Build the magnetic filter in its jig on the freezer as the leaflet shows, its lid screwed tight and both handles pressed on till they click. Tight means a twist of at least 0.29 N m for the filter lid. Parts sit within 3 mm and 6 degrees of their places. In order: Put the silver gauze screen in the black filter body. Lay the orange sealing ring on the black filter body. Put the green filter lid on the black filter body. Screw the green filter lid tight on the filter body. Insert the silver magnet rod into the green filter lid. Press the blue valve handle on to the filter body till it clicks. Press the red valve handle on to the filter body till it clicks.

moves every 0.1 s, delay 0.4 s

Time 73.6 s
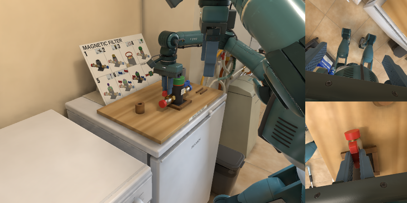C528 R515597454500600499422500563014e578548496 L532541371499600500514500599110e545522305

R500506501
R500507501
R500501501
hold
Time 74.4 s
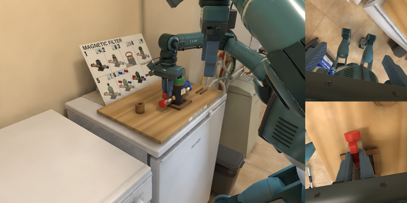C528 R515599454500600499423500563014e578549496 L532542371499600500514500599110e545522305

R500500501
hold
R500498501
hold
R500498501500499500500
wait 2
R500500500500500500500
hold
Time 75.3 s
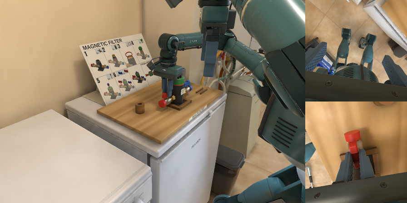C528 R515599454500600499423500563014e578549496 L532541371499600500514500599110e545522305

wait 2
R500499500500500500514
R500498501500499500517
R500492500
R500486499
R502475497
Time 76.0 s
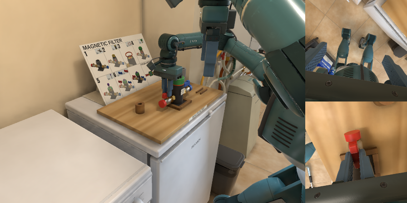C528 R515599454500600499423500563014e578549496 L532541371499600500514500599110e545522305

R505465495500500500529
R513458491
R520456487
R524458483e509479493
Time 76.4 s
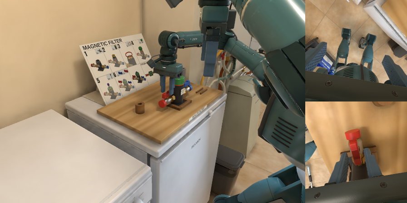C528 R515594454500600499422500563031e578547495 L532541371499600500514500599110e545522305

R524462481
R524471481
R522481483
R515494488500500500500
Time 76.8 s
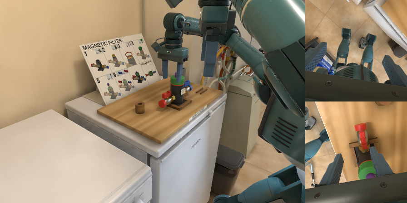C528 R522576449499600499422500563060e581539493 L532542371499600500514500599110e545522305

R507505493
R502506498
hold
hold
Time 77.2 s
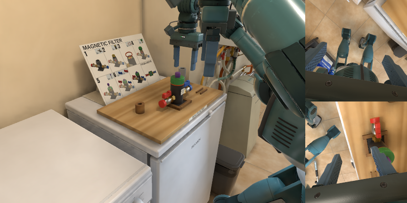C528 R532564441499600499422500563060e583535491 L532541371499600500514500599110e545522305

R500500500
hold
hold
hold
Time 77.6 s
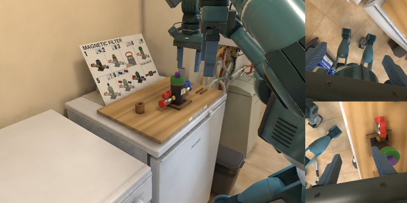C528 R533566440499600499422500563060e583535492 L532541371499600500514500599110e545522305

hold
hold
hold
hold
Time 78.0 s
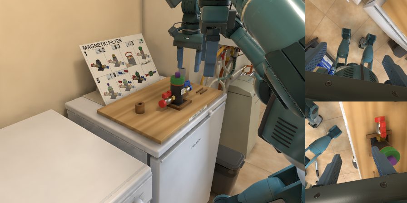C528 R533566440499600499422500563060e583535492 L532541371499600500514500599110e545522305

hold
hold
